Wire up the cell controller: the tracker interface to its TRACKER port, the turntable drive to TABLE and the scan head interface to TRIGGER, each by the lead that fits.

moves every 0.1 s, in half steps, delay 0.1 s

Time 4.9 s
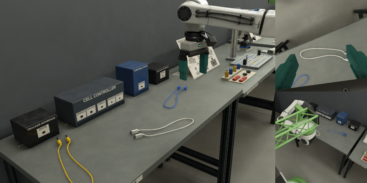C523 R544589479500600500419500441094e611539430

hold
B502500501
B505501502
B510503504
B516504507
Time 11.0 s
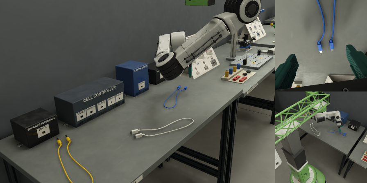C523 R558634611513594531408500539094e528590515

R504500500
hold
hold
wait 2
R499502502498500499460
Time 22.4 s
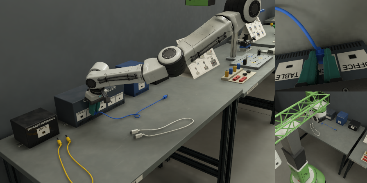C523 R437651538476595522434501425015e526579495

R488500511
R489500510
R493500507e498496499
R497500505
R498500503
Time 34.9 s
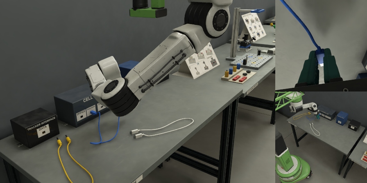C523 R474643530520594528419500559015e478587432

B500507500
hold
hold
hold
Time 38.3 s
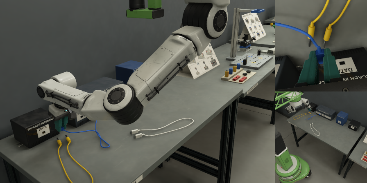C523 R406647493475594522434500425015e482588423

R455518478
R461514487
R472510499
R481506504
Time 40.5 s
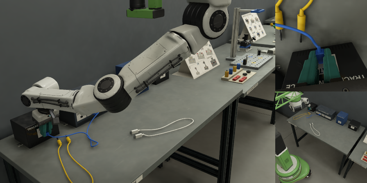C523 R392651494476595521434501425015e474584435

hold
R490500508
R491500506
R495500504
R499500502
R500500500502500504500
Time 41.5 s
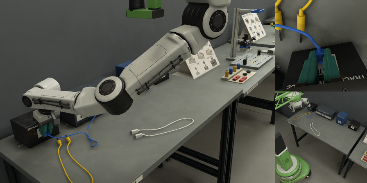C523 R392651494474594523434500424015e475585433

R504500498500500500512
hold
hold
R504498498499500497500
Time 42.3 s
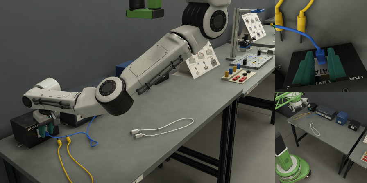C523 R393651493474594523435500424027e475585433

hold
R504492498e498492492
R508486495
R513474487
R523468479500500500528
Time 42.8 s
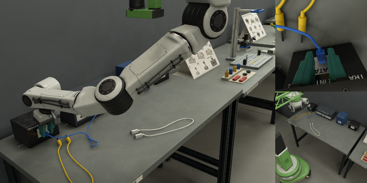C523 R394649493474594523435500424027e476584430

R537462472500498500500
R552462467500496500500
R567468469500492500500
R578478481500486500500e547514449
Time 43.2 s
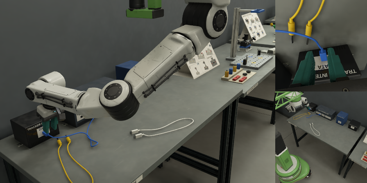C523 R403641486473594522436500423034e484586418

R587490498501478498500e545520463
R593498514499470497500
R595502526499466497500
R595504530500464500500
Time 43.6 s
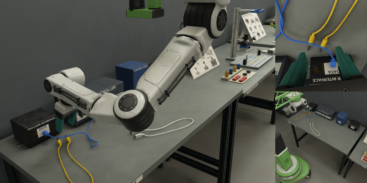C523 R422639486470594517451500413055e493592413

R595504530500464500500
R597504531498464499500
R598504529499464497500e528538520
R598504529501464498500
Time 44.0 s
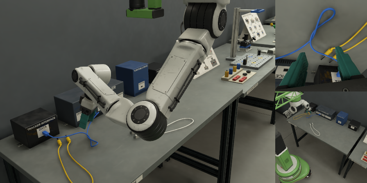C523 R442640493466594508476500403055e501601416

R596504528500464500500
R597504531498464499500
R597506531498464499500
R595506530500466500500
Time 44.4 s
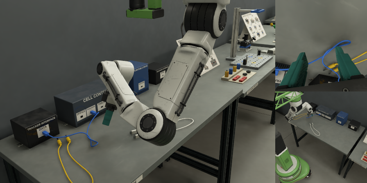C523 R463641499465594499503500400055e508610423

R585504526500470500500e510522537
R575502524499472497500e443476518
R570502521499474497500e382432514
R568504520498476499500e365416532
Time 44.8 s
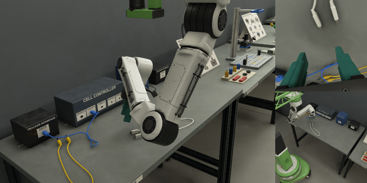C523 R481642504467594492525500403055e498606429

R564504519500476500500e386426555
R550502515501482498500e425450554
R532500509501488498500e459472538
R516500505e483486520
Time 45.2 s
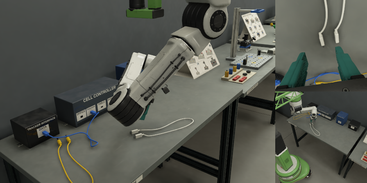C523 R493643507468594487539500408055e480595439

hold
hold
R500500500500500500462
R498502499502500501500e495492497
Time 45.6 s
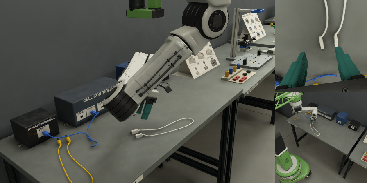C523 R494643508468594486541501409055e480595440

R498506496506500502500e489482488
R493510493511500505500e487474475
R489516491516500508500e496476462
R488520490522500510500e508480446
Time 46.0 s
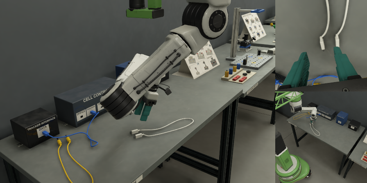C523 R493645506465593493541509409040e478590435

R486524489527500510500
R484524488526500512500
R484524488524500511500e534494432
R488524490522502510500e537496438
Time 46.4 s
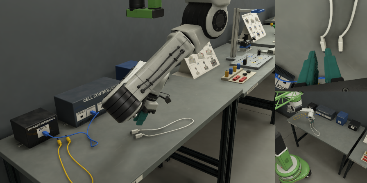C523 R489651504457590511539529413017e483587421

R492524490519502507500e529494452
R494522494513500506500e518494469
R494520494509500504500e513496480
R497516498e505498492
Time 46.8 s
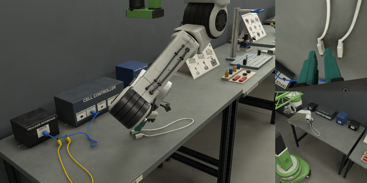C523 R488656503453586521537540416017e488587413

R498514499
R500512500
R502514501
R498508506
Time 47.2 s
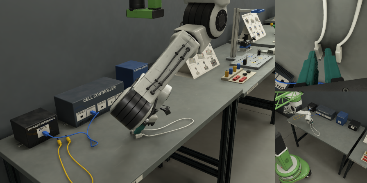C523 R487658502453586521537541417018e488587413

R496508509
R495508511
R496510509498500499496
R496510509
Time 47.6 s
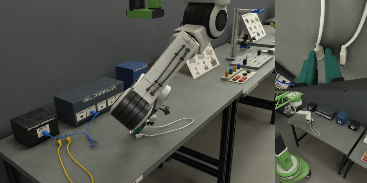C523 R486659505453586522537541417018e488588415

R497508508
R497508508500500500506
R498508506498500499500
R497508508489500495500
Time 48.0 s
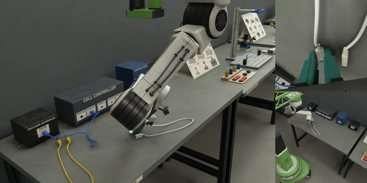C523 R486659505454587519537539416016e487589416

R497510508476500489500
R500512507469500485500
R502512508469500485500
R503512507469500485500e478514564
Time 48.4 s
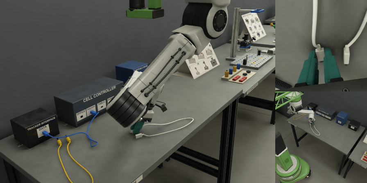C523 R486660506463593499540516410016e483592428

R503510507471500486500
R504508505482500491500
R503506502495500497490
R503506502
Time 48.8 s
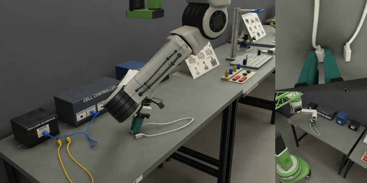C523 R486661506468594486541500409016e480594436

hold
hold
hold
hold
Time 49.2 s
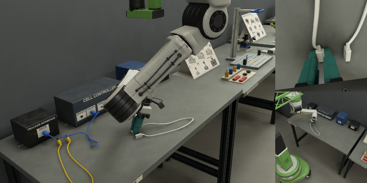C523 R486661506468594486541500409015e480594436

hold
hold
R503496502
R503484502
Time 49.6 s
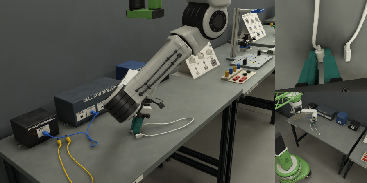C523 R487661507469594486541500409015e480594436

R501466503
R500452507500504500500
R501448524500510500500
R504452543500518500500e460468551
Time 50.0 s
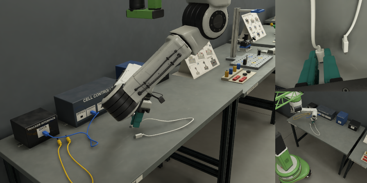C523 R487652509468594488538500407015e478592438

R506466568497530501500e449458579
R509478589500538500500e461468591
R512488603500542500500e474482593
R512492607500546500500e483484594
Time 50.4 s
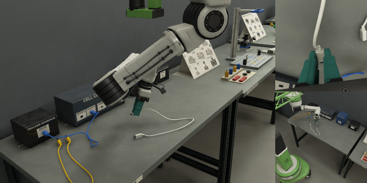C523 R489646527466594495513499401015e470585456

R512494610501548498500e488482590
R512494610503548499500e493478586
R512492610502548501500e496478583
R514492611502548501500e500476581
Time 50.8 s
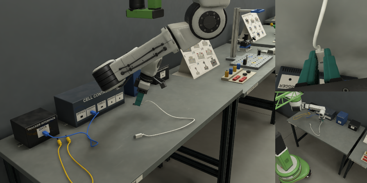C523 R492645551467594507477499403015e468581476

R512494610501548498500e510488573
R512494607501546498500
R511494597503542499500
R511494583502536501500
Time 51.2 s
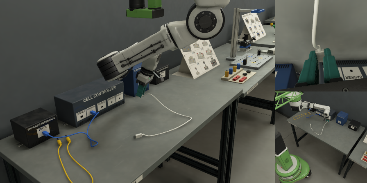C523 R495644574472594518446500416015e471578491

R505496558502526501500
R502498537502516501500
R501498517500508500500
hold
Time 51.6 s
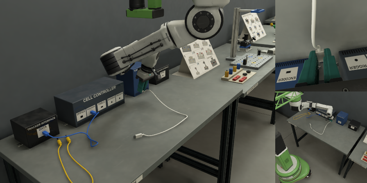C523 R496643583474594522435499424015e472576498

hold
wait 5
R503502507
R508504517
R514508533e514498530
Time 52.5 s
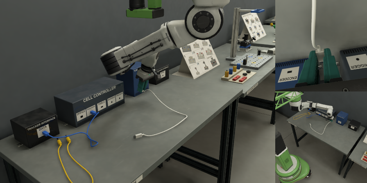C523 R496644584474594522435500424015e473576499

R517510547e521498545
R522514559e532500554
R526516567e540502559
R527516569503500499500e544502561
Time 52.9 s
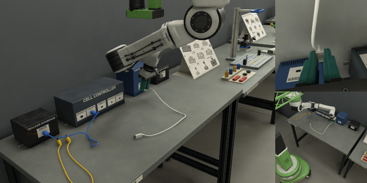C523 R501646595474594521435499424015e480576511

R523516565e543500556
R515512557
R506510547
R497508534
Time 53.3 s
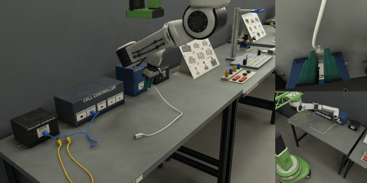C523 R505650608474594522435500424015e489576521

R491504521
R492500512
R494500506
R496500502
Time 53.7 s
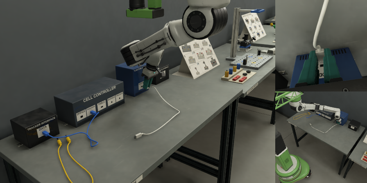C523 R504651612474594522435500424015e491576523

hold
hold
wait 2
R501498503
R498498506
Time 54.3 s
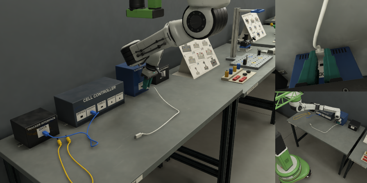C523 R503651612474594523435500424015e491576523

R496498507
R491500506
R490500508
R488498511
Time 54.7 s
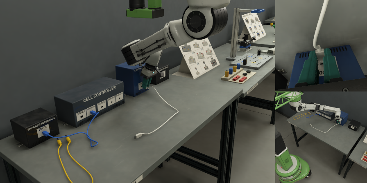C523 R502651614474594523435500424015e492576524

R485500512
R483500515
R484500514
R488500511
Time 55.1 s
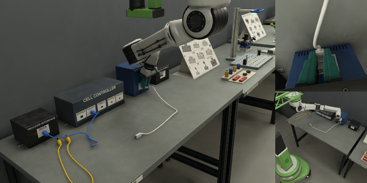C523 R500651615475594521435500424015e493575525

hold
hold
R491500506
R494500506
R496500502
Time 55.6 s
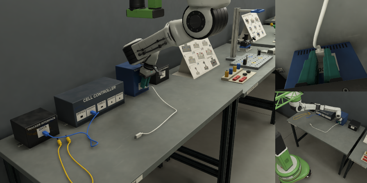C523 R500651615475595521435500424015e493575525

R500500500
R501500498
R504500498
hold
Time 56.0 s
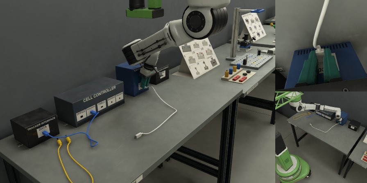C523 R500651615474594523435500424015e492576525

hold
R502498497498500499512
hold
hold
R504500498
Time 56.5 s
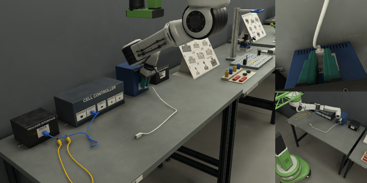C523 R500651615474594523435500424015e492576525

hold
hold
R500498500
hold
hold
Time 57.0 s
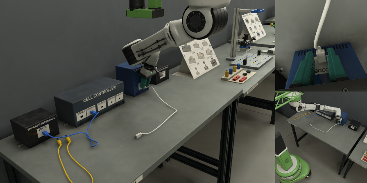C523 R501651615475594522435500424027e492576525

hold
R502494497
R506486494
R516474486501500503500e486488496
R527466477501500503528e480486490
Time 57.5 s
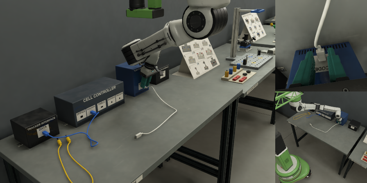C523 R503648614474594523435500424027e491574524

R537460462500498500500e476490482
R541462448498494499500e475494477
R536470433498486499500e473502471
R525480416500478500500e472508463
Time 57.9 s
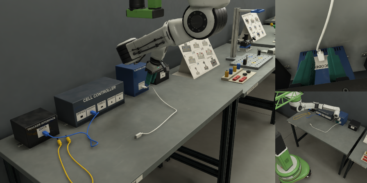C523 R510640603473594521438500421036e485573519

R508490403500468500500
R493498396498460499500
R484504392498454499500
R480504390500452500500e476528434
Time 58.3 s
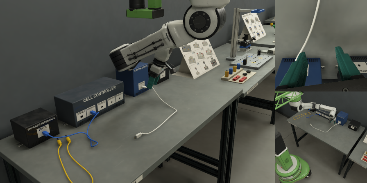C523 R510639581468594514462501407055e479578507

R481506388499452502500e478526431
R481506388497454501500e476512434
R481504388498454499500e467486441
R481504388498452499500e460464448
